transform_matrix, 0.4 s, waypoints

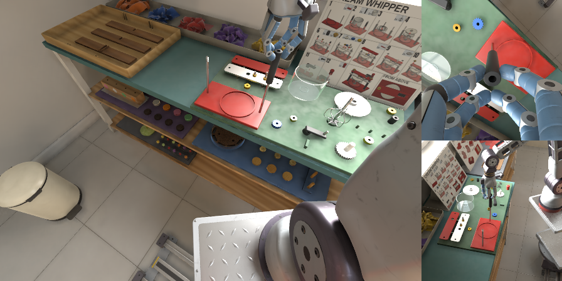R 756 -27 251, 2 -1 -100, -12 99 -1, 14, tips 18 -14 147, 18 17 146, -18 4 147, -18 -7 147. Head -5 56. Camera 301 184 534, 55 -5 -83, -9 -100 0
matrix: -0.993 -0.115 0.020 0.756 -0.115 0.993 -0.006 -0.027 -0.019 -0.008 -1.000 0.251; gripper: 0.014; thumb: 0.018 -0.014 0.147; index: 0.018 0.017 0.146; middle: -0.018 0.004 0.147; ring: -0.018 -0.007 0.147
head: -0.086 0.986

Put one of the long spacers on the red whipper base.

matrix: -0.993 -0.115 0.019 0.757 -0.115 0.993 -0.006 -0.027 -0.019 -0.008 -1.000 0.181; gripper: 0.000; thumb: 0.018 -0.009 0.145; index: 0.018 0.011 0.144; middle: -0.018 -0.003 0.144; ring: -0.018 0.000 0.144
